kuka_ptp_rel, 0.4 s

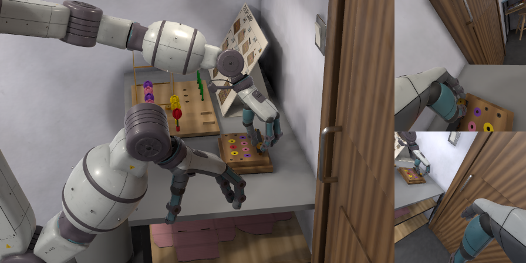R joints 20 0 31 137 15 -112 -22, 469 -376 258, 0 0 -100, 100 0 0, 119, tips 21 -13 152, 30 130 154, 6 130 155. L joints 78 22 -85 52 98 -43 -40, 861 58 81, 1 1 -100, -52 85 1, 12, tips 22 -41 153, 34 -75 155, 8 -72 153. Torso joints 554. Base. Camera 8 -1395 1068, 36 80 -49, 90 -42 -3

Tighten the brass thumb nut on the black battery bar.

R: PTP_REL {A1 -0.04, A2 -0.02, A3 0.01, A4 0.06, A5 0.00, A6 -0.01, A7 -0.01}
L: PTP_REL {A1 0.21, A2 -9.54, A3 7.39, A4 -20.26, A5 8.34, A6 -18.17, A7 -34.47}
L: GRIP(0.0)
L: SET_thumb({thumb_x -1.0, thumb_y 1.9, thumb_z 0.0})
L: SET_index({index_x -0.1, index_y -1.4, index_z 0.1})
